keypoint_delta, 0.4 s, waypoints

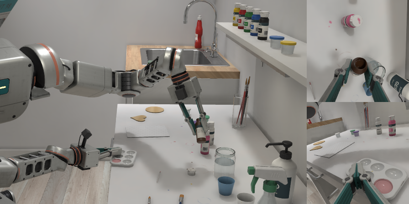R -120 645 1443, 71 18 68, 70 0 -72, 0. L 178 533 1406, 39 91 -16, 83 -42 -38, 31. Camera 672, 1 30 95, 100 -2 0

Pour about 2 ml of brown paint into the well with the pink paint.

R501502500495504503501504496 L435504478447528521493496486
